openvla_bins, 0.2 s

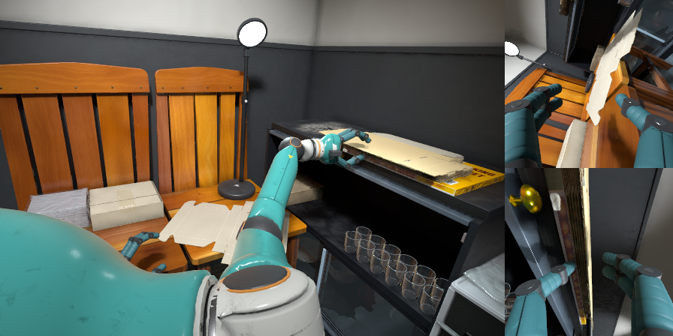R 331 -59 857, 95 -4 31, 8 -93 -35, 40, tips 0 -29 145, 12 28 147, -12 28 146. L -264 232 777, 57 -27 78, 20 96 19, 79, tips 0 49 146, 12 -47 147, -12 -47 147. Base. Camera 626, 5 -93 -37

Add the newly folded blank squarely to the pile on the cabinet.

111 129 119 142 125 136 80 128 128 128 128 128 128 128 128 128 128 128 128 128 128 128 160 128 128 128 128 128 128 128 128 128 128 128 128
